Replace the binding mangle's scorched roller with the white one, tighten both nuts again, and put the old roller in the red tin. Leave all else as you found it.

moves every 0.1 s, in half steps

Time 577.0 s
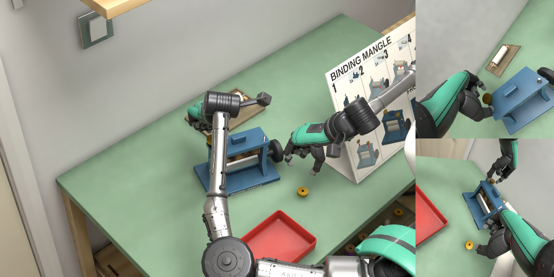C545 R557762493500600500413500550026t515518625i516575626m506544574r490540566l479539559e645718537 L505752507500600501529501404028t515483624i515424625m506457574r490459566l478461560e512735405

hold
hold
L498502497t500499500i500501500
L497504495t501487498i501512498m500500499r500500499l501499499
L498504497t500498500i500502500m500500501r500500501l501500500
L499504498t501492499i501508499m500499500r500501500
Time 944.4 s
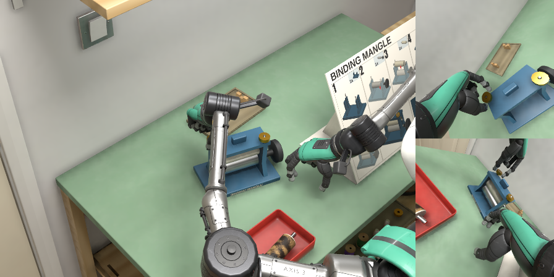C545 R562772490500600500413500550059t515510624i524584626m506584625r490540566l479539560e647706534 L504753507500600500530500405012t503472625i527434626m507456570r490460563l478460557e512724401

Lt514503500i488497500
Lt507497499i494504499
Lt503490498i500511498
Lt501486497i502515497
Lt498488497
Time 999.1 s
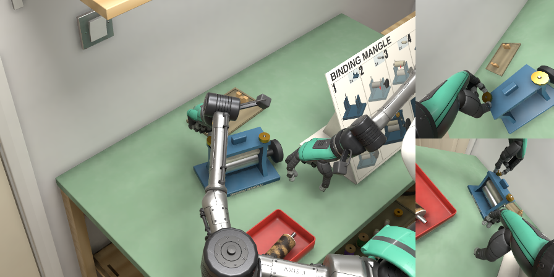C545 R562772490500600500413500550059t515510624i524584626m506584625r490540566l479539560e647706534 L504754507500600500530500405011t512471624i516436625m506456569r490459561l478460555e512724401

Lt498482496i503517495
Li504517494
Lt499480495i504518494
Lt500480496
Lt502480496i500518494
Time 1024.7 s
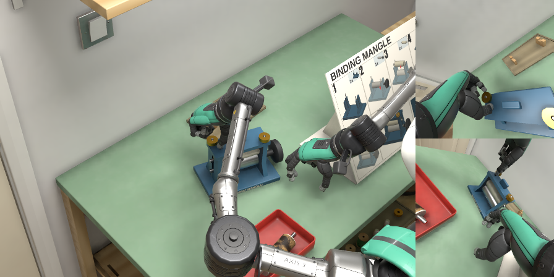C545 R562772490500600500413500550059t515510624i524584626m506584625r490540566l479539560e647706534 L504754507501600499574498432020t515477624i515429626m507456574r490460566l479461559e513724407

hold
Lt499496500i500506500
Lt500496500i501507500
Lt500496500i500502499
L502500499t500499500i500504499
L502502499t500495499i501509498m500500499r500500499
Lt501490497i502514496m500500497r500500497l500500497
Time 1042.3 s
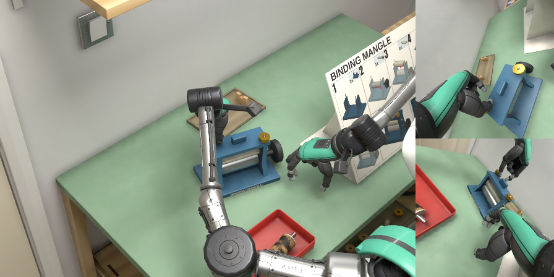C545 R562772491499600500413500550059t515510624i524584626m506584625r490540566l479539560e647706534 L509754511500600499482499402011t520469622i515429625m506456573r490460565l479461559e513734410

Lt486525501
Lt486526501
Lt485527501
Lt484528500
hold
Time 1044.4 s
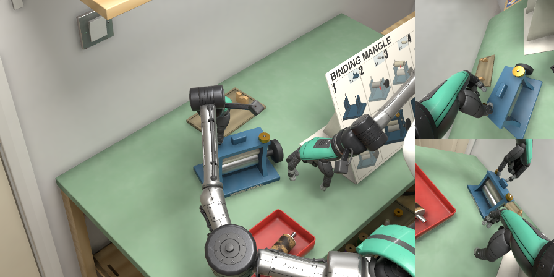C545 R562771491499600500413500550059t515510624i524584626m506584625r490540566l479539560e647706534 L510754511500600499482500402018t516475624i515429625m506456574r490460566l479461559e513734410

L483504487498486501500t482523497
L491502496498462501500t482522497
L494502499498444501500
L495500492502518499500t486519498
L499498494t499500500
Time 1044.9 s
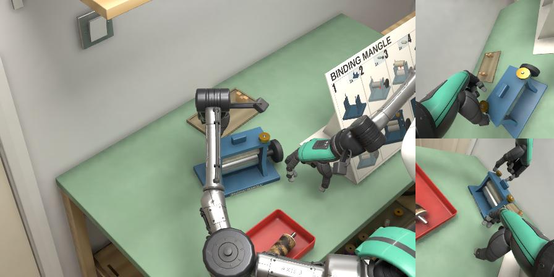C545 R561771490500600500413500549059t515510624i524584626m506584625r490540566l479539560e646706534 L509754510501600499489499401038t499495622i515429625m506456574r490460566l479461559e513733409

L500500500502524499500t512486502
L504498502t514484502
Lt511487501
L501498502500502500500t506500500i500491500
L501498502500506500500t503505500
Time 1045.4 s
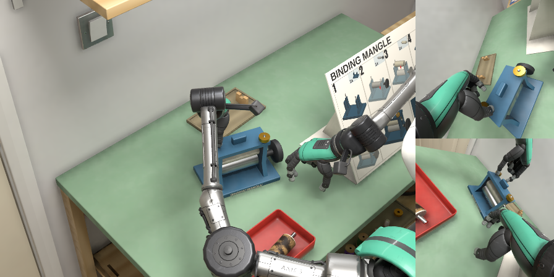C545 R562771490499600500413500550059t515510624i524584626m506584625r490540566l479539560e647706534 L509754511500600499485499401028t516483624i515424625m506456574r490460566l479461559e513734410

L500498500500508500500t502506500
L500500500500508500500t500503500
L499500498500508500500t498501500
L499500498500508500500
L499500498500508500500
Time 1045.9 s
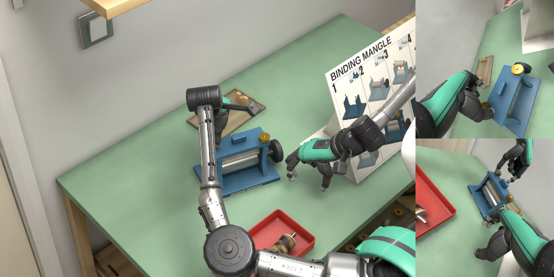C545 R562771490500600500413500550059t515510624i524584626m506584625r490540566l479539560e647706534 L509754511500600499478499402035t515488624i515420625m506456574r490460566l479461559e513734411

L500500500500508500500
L502500499500508500500
L502500499500508500500
hold
hold
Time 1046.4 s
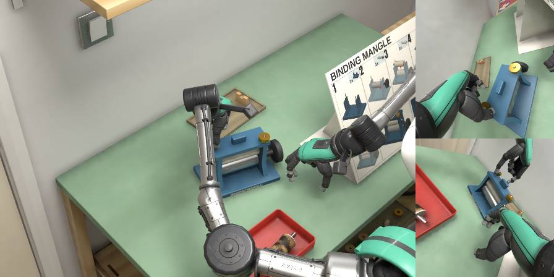C545 R562772490500600500413500550059t515510624i524584626m506584625r490540566l479539560e647706534 L509754511500600499472499404035t515487624i515420625m506456574r490460566l479461559e513734412

hold
Lt500499500
hold
hold
hold
hold
hold
Lt499499500
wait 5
L500500500500488500500
L500500500500468500500
L502500499500454500500
L502498499500450500500
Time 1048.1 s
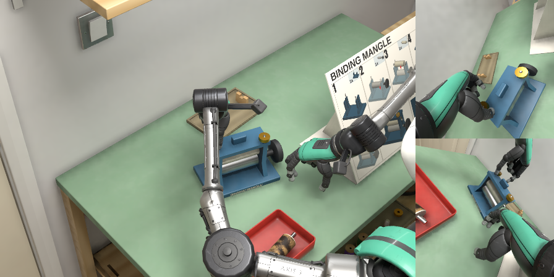C545 R562772490500600500413500550059t515510624i524584626m506584625r490540566l479539560e647706534 L509754511501600499496499400034t514487624i515420625m506456574r490460566l479461559e513734409

L500498500500448500500
L500498500500448500500t501500500
L500500500500448500500
L500498500500448500500
L502498499498448501500
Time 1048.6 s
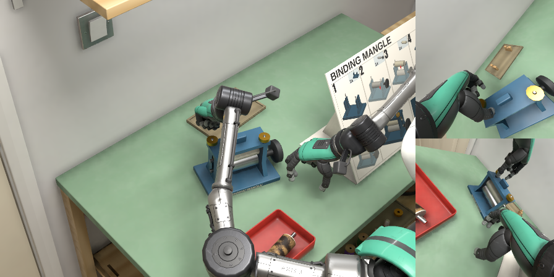C545 R562772490500600500413500550059t515510624i524584626m506584625r490540566l479539560e647706534 L509754511501600500543499410034t515487624i515420625m506456574r490460566l479461559e512733408

L503498501498450501500
L501500502501450502500
L500500500500448500500
L500498500500458500500
hold
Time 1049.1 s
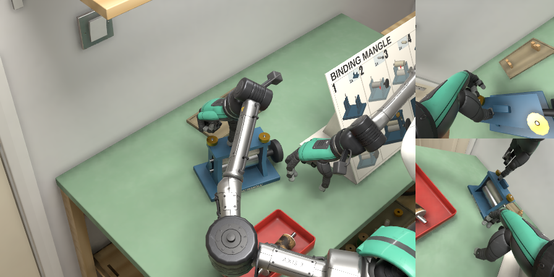C545 R561772490500600500413500550059t515510624i524584626m506584625r490540566l479539560e647706534 L509754511501600500575499434034t513487624i515420625m506456574r490460566l479461559e514731413

hold
L500500500500504500500t503501500
hold
Lt504500500
hold
Lt504500500
Lt504506500i500494500
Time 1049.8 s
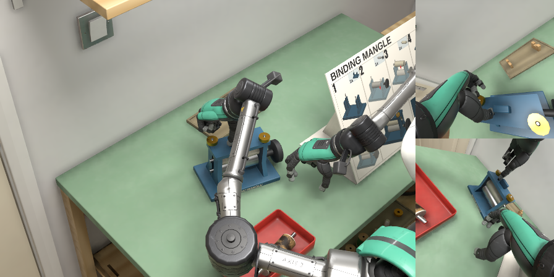C545 R561772490500600500413500550059t515510624i524584626m506584625r490540566l479539560e647706534 L509754511501600500574500433035t514487624i515420625m506456574r490460566l479461559e514731413

L503498501500504500500t504513500i500489500
L503498501500508500500t504517500i500488500
L503500501500510500500t504516499
L500500500500508500500t501507499
L499500498500508500500t498498500
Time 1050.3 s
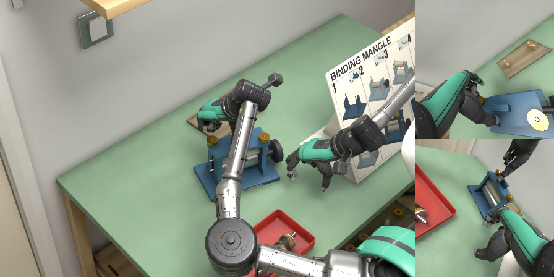C545 R562772490500600500413500550059t515510624i524584626m506584625r490540566l479539560e647706534 L509754511501600500570499429060t518506624i515407625m506456574r490460566l479461559e514731412

L499498498500508500500t497495501
L502498499500508500500
L502498499500508500500
L500500500500506500500
hold
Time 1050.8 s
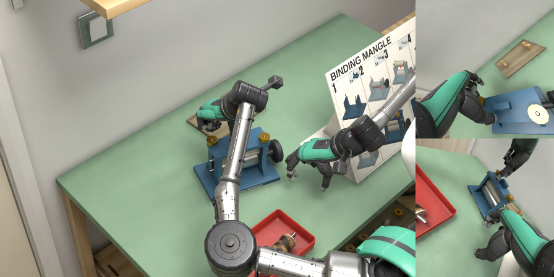C545 R562772490500600500413500550059t515510624i524584626m506584625r490540566l479539560e647706534 L509754511501600500565499424055t515501625i515407625m506456574r490460566l479461559e513732411

hold
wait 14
L500500496500494500500
L496500490500482500500
L494498487500474500500
L495498489500478500500
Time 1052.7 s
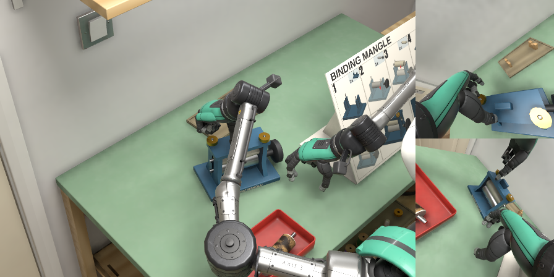C545 R562772490500600500413500550059t515510624i524584626m506584625r490540566l479539560e647706534 L508754509501600500573499432055t515501625i515407625m506456574r490460566l479461559e513732411

L496500490
L496500490
L497498492
L499498494
hold
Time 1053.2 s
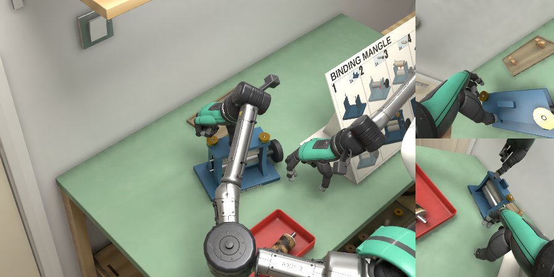C545 R562772490500600500413500550059t515510624i524584626m506584625r490540566l479539560e647706534 L507754507501600500576499435055t515501625i515407625m506456574r490460566l479461559e513732410

L499500498
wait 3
Lt500496500i500506500
hold
Lt500496500i500506500
Lt500496500i500506500
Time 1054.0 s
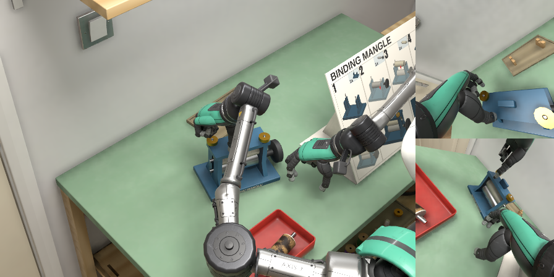C545 R562772490500600500413500550059t515510624i524584626m506584625r490540566l479539560e647706534 L507754507501600500576499435048t515497625i515412625m506456574r490460566l479461559e513732410

Lt500496500i500506500
Lt500496500i500505500
Lt500496500i500505500
Lt500496500i500505500
Li500505500
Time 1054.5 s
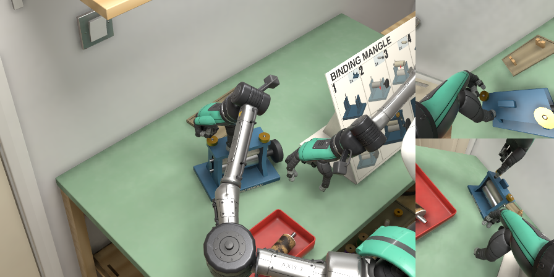C545 R562772490500600500413500550059t515510624i524584626m506584625r490540566l479539560e647706534 L507754507501600500576499435038t515491625i515421625m506456574r490460566l479461559e513732410

Lt500497500i500505500
Lt500496500i500505500
Lt500496500i500505500
Lt500496500i500505500
Lt500495500i500505500
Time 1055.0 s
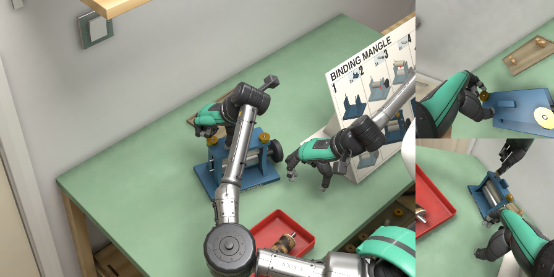C545 R562772490500600500413500550059t515510624i524584626m506584625r490540566l479539560e647706534 L507754507501600500576499435029t515486625i515427625m506456574r490460566l479461559e513732410

Lt500495500i500499500
Lt500495500i500499500
Lt500495500
Lt500495500
Lt500495500
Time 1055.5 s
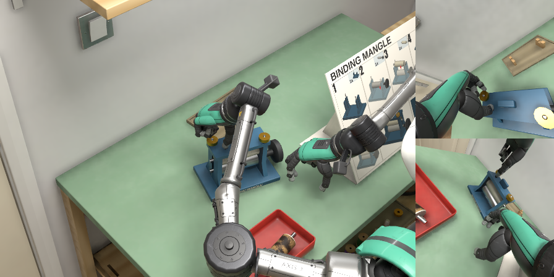C545 R562772490500600500413500550059t515510624i524584626m506584625r490540566l479539560e647706534 L507754507501600500576499435022t515478625i515427626m506456574r490460566l479461559e513732410

Lt500495500
Lt500495500
Lt500495500
Lt500495500
Lt500495500
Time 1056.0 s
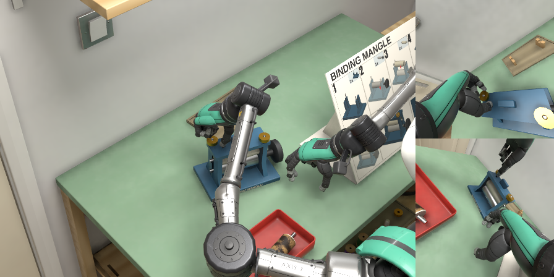C545 R562772490500600500413500550059t515510624i524584626m506584625r490540566l479539560e647706534 L507754507501600500576499435015t515471625i515427626m506456574r490460566l479461559e513732410

Lt500496500
Lt500495500
Lt500495500
hold
Lt499495500
